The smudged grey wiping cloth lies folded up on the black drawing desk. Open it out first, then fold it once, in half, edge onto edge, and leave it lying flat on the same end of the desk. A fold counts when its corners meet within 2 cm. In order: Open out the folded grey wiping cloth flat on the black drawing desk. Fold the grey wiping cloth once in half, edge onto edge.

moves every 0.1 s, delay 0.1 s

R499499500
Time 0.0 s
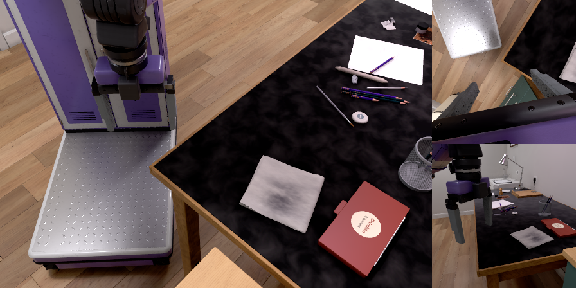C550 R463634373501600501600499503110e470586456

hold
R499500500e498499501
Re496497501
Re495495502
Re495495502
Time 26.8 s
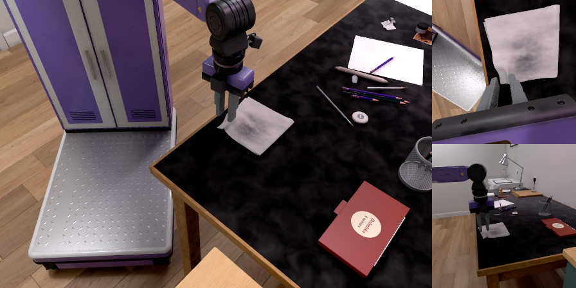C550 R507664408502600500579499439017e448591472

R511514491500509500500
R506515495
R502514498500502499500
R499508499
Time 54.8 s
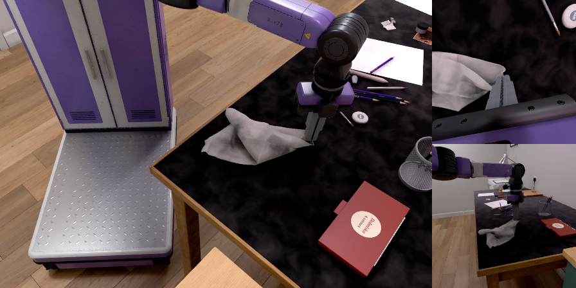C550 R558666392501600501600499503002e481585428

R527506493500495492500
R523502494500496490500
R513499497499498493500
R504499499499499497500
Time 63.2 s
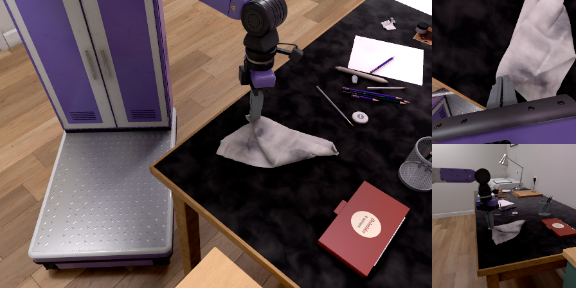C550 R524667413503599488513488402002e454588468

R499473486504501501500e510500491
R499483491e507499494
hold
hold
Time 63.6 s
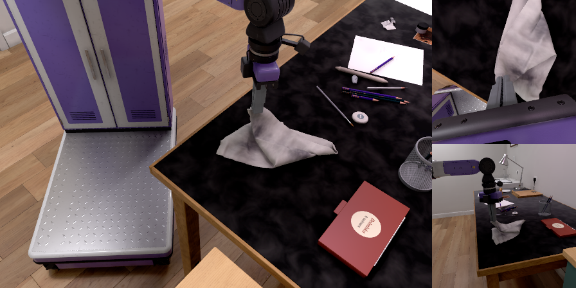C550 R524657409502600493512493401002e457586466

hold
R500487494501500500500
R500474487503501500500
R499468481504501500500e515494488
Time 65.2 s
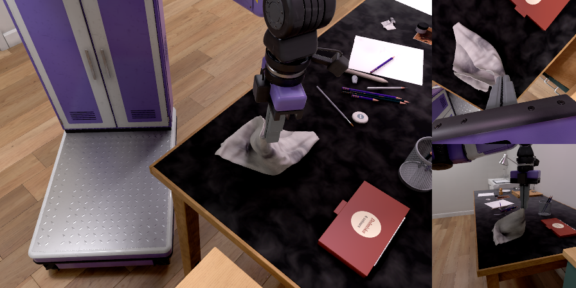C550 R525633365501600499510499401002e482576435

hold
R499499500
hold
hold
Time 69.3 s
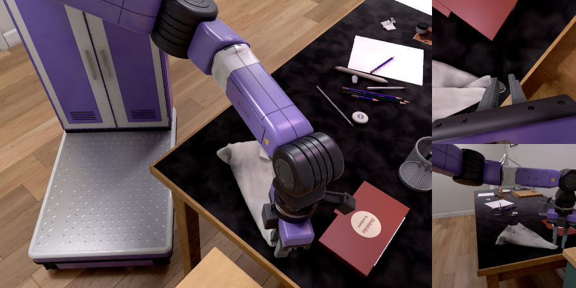C550 R529671326501600499509498400022e484590397

R500493489
R500484494500499500500
R499476501500496500500
R498470506500493500500
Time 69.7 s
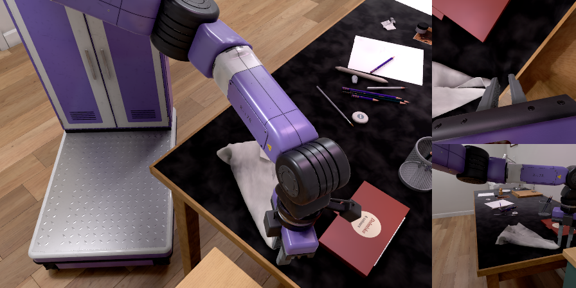C550 R529667321501600499510499401022e484588393

R497468518500488500500
R495470528500485500500
R494474535500484500500e499499537
R492479539500484501500e495503539
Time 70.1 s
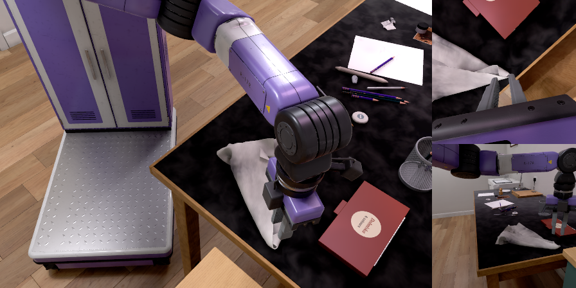C550 R528655328502600499526498403022e486584403

R492484543500483501500e493505540
R493487544500482500500
R494491540500482501500
R495492536500482501500
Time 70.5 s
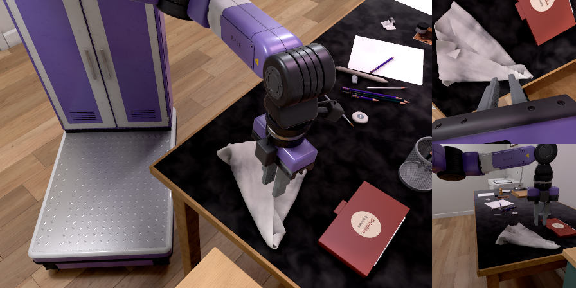C550 R526648348503600499552497415022e483586421

R495494535501482501500
R494494535501482501500
R495495535500482500500
R496497534500482500500
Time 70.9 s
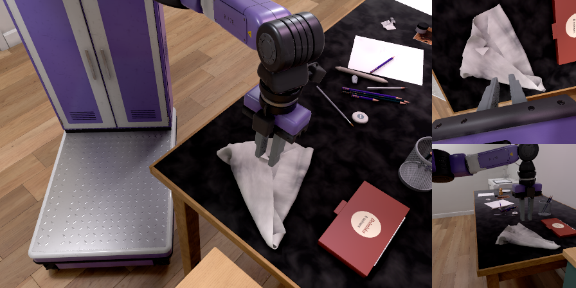C550 R524645364502600499574498432022e479587434

R497498531501482501500
R497499528501481501500
R497502526500481500500e487510514
R497504525500482500500e485512514
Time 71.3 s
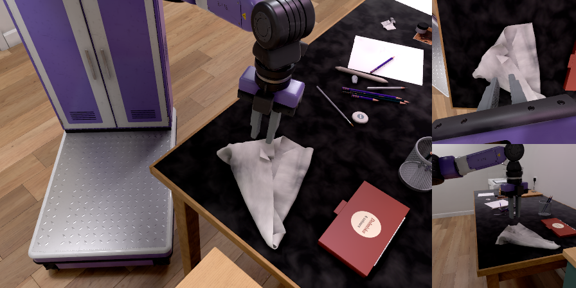C550 R524645377502600500590499456022e473590443

R497506525500482500500
R497507523500483500500e488504515
R497505514500490500500e494499510
hold
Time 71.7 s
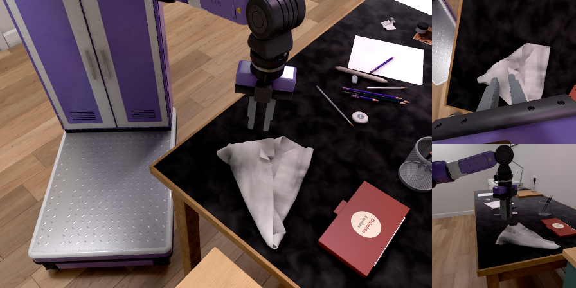C550 R523648387502600500598498480022e467594450

R499499501
hold
R499499500501499500508
R500502498501492500500
R502505495500485500500
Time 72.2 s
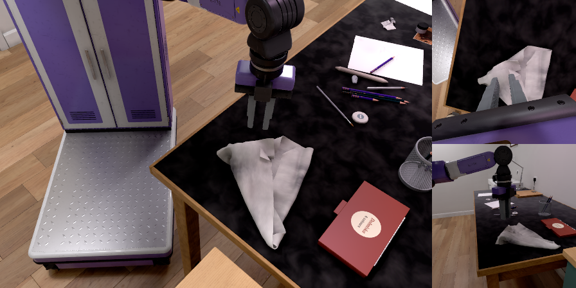C550 R523649387502600501598498482022e466593451

R502507494500482500500
R502508494500481500500e502502495
R502508495500481500500e503496498
R503507495500482500500
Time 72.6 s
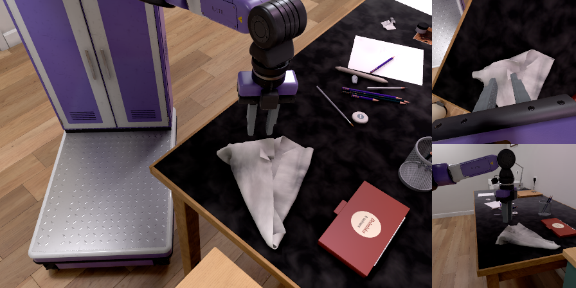C550 R524652385501600501600499507030e467595448

R503507495500482499500
R502507495500481499500
R502507496500481500500
R502507496500482500500
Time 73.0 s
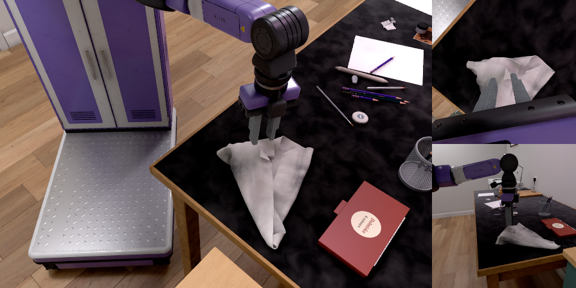C550 R526656383501600502594498535030e468597446

R502508495500482500500
R502507495500483500500
R501504497500489499500
hold
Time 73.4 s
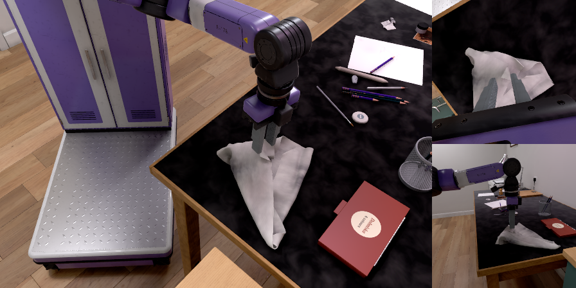C550 R527659382500600502582499557030e468600442

hold
hold
R500510499500501500496
R500521499500502500500
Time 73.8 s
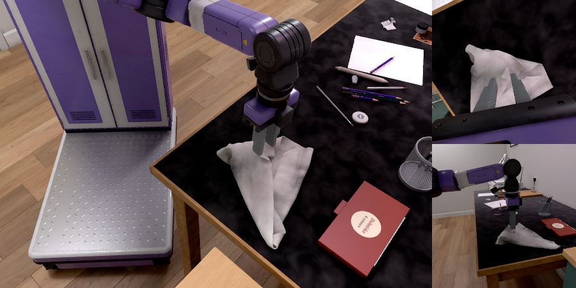C550 R527660381501600502579498562030e467601442

R499522500
R499516501
R499508501
R499502500
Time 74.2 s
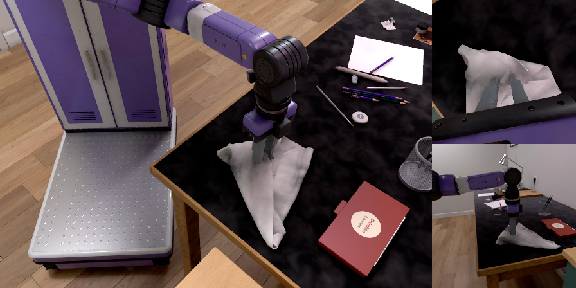C550 R527669381500600502580498560026e466604441

hold
hold
R500499500500500500493
R501499501500500500490
R501499502500500500492
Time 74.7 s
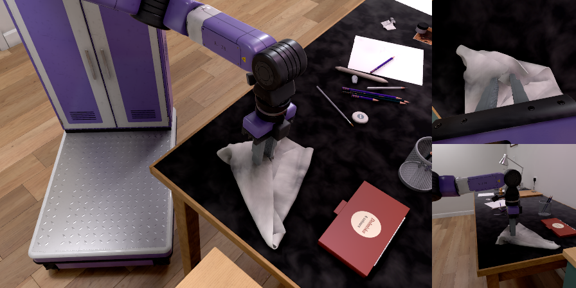C550 R527670381501600502580498560026e466604441

R501498503500500500492
R502498503
R502499502500500500495
hold
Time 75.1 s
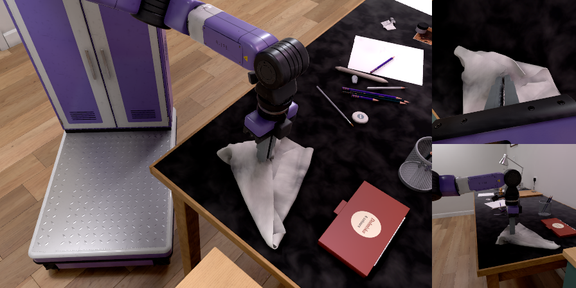C550 R528670382500600502580498561005e466604441

R500498501
R500498501
hold
hold
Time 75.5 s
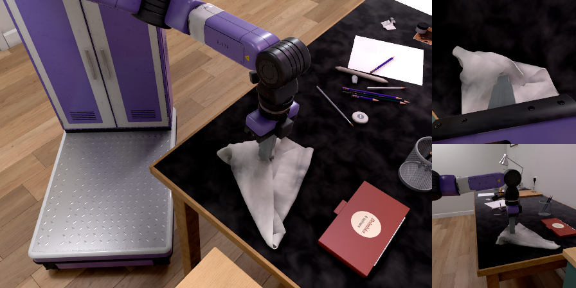C550 R529670382500600502580499560000e466603441

R500492500
R500485500500498500530
R501480501
R502479504500498500500
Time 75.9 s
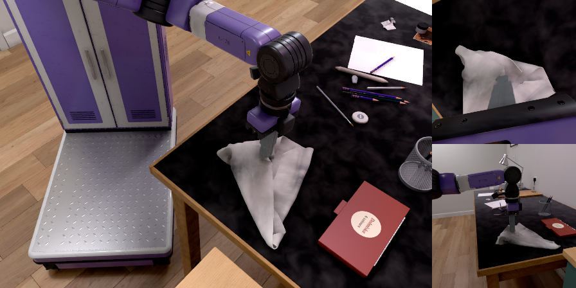C550 R529666382500600502579498562000e467602441

R504482510
R507488516
R509496518
R509501516
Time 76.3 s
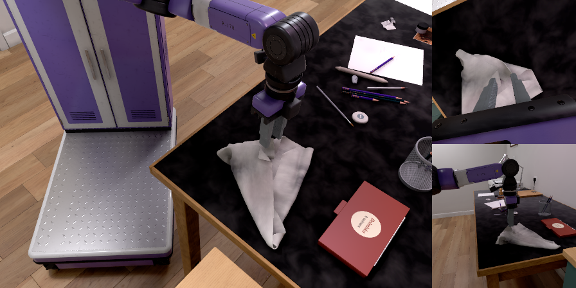C550 R532660387500600502578498563030e468599444

R505501509
hold
hold
R499508500505501493497
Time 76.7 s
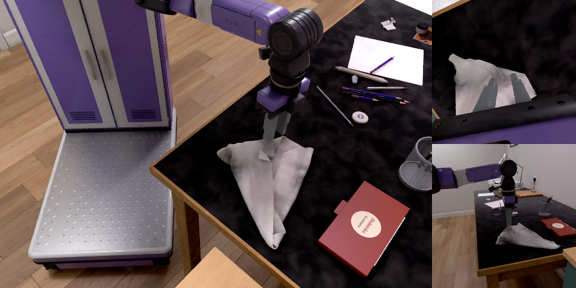C550 R534661391500600502578499563030e468598445

R498517500509503488500
R498520499507503491507
R499518499503501496500
R499510499
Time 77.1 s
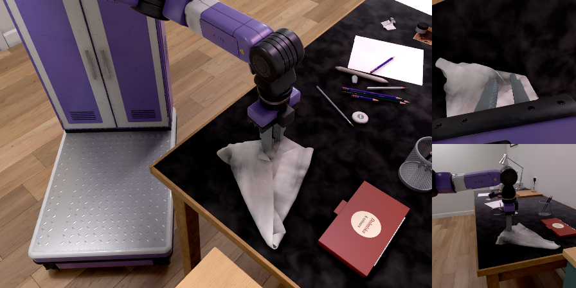C550 R534668391512599511579484560027e465601445

hold
hold
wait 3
R498499500500500500493
R497499499500500500490
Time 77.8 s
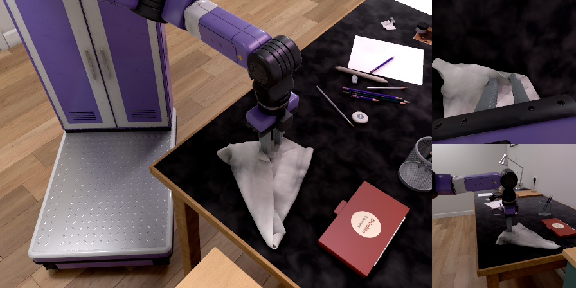C550 R534670390513599511578483560027e465602445

R497499498500500500490
R497499498500500500491
R497499498e499504498
R497499498500500500495
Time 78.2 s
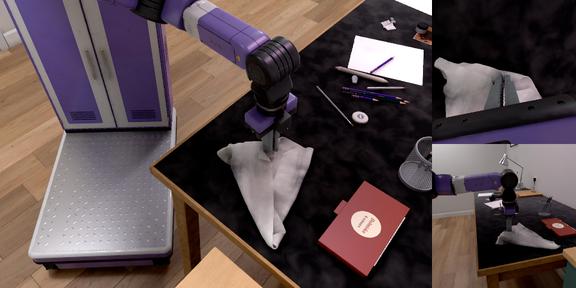C550 R533670390513599511578483560006e465602445

R497498498
R497498499
hold
hold
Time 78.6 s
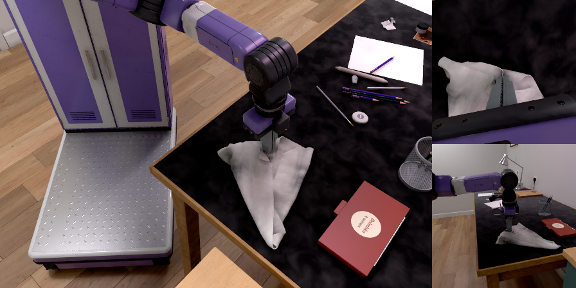C550 R532670389513599511579483560002e464604444

hold
R500491502498498501500
R501484504496495503500
R501482509495490505500
R499483512495486506500
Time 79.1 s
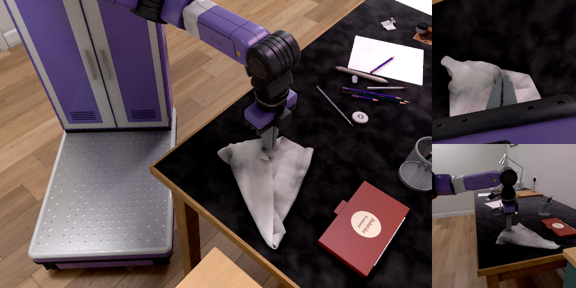C550 R532667390510599509577486563002e464603445

R497485517495485505500
R496489520495486505500
R497493513497491503500
R499497504
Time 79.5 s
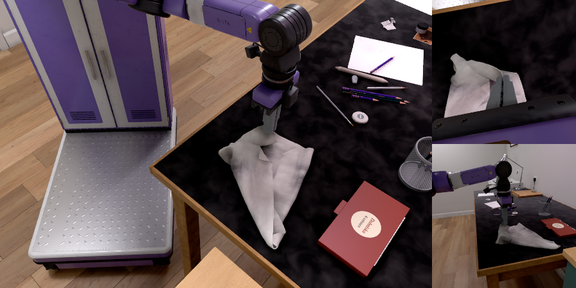C550 R532661397501600502562498578002e463601448

hold
hold
hold
R495494510500493500500e496497509
R490491520500485500500e490493519
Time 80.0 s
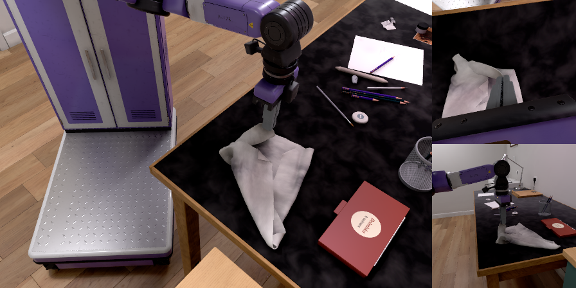C550 R532661398500600502560499580002e463601449

R488491526500482500500e486496520
R488495527500482500500e485496520
R489502528500481501500e484496520
R490508530500481501500e483501516
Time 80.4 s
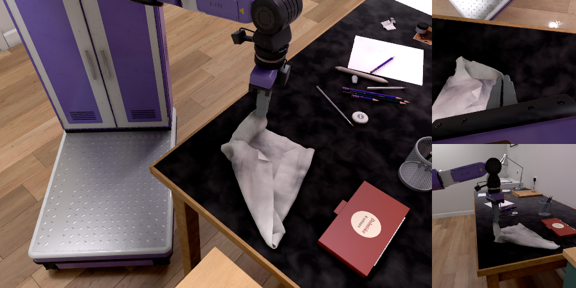C550 R527658408500600502539498592002e457599457

R491513529500482500500
R492515527500484500500
R494517525500487500500
R497517524500489500500
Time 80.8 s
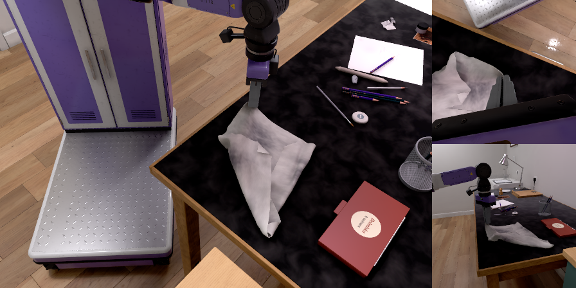C550 R524663421499600501513499599002e449602463

R497513522500492500500
R497508519501495500500
R498503512
hold
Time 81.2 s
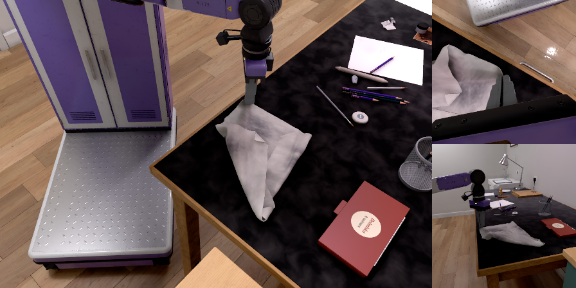C550 R523670431498600501500499600002e445604465

hold
hold
R499499500500500499520
R499499502
R499500506
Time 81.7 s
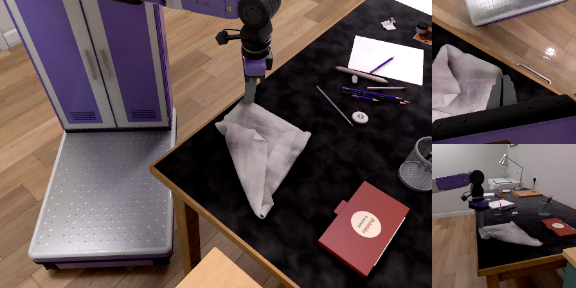C550 R523670432499600502500498600002e444605465

R499501509
R499501511
R499500513
R499500514
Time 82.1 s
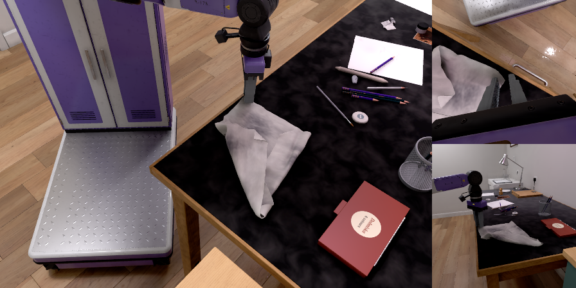C550 R523671435499600502500498600022e443604466

R498499514
R498492511
R499485506
R500480501500504500500
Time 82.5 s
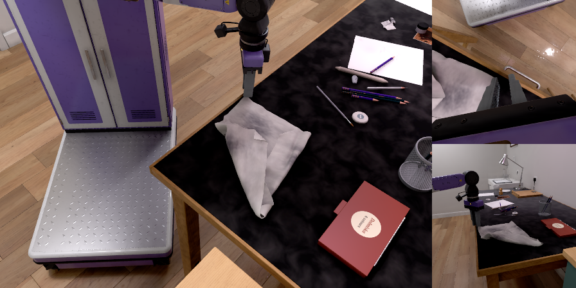C550 R523670441499600502500498600022e441603468

R499479496500508500500
R499483488500512500500
R500487481500516500500
R501490474500518501500
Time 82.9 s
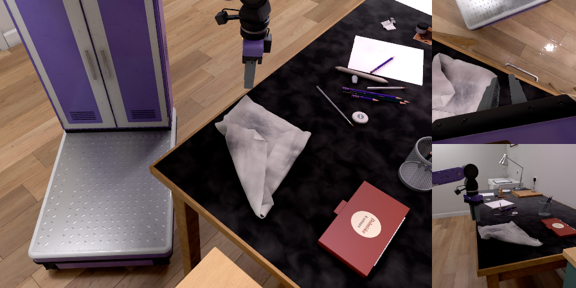C550 R523662439500600502511498599022e442599470

R502491469500518500500
R503492466500517500500
R503494465500517500509
R502497468499518500500
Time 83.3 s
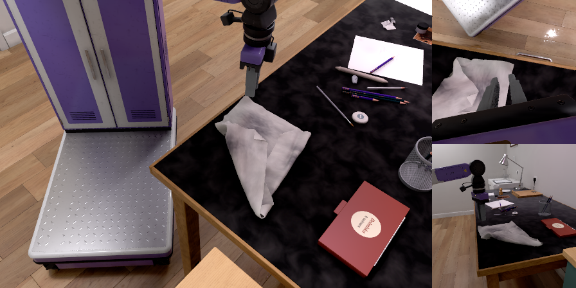C550 R524659426499600502537498593022e449597467

R501499472499518500500
R501500474500517500500
R501501473500517500500
R501502474500518500500
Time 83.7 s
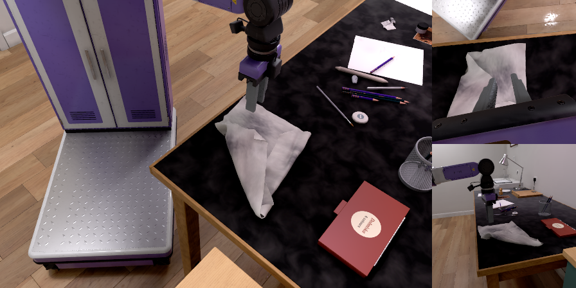C550 R525659413500600502561498580031e455595463

R502502475500518500500
R503504475500517500500
R502505477499516499500
R501502487499510499500
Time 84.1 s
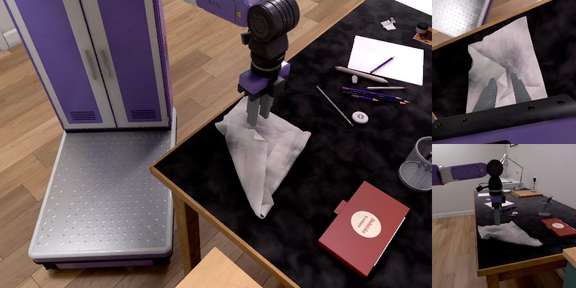C550 R526660401500600502580499560031e461594457

R500499496
R499499500500500500500
R499499500
R499500500500500500504
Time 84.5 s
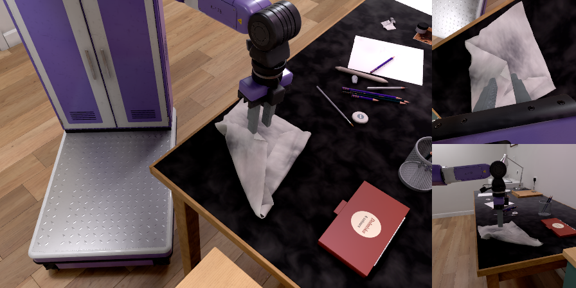C550 R526661398501600502585499553031e462594456

R500507501
R500515503499500501497
R499518503499500502500
R499517502
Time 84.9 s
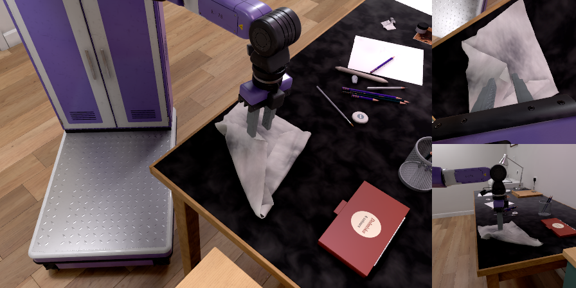C550 R526666399499600501585500553032e462595455

R499514501
R499510501
R499505500
hold
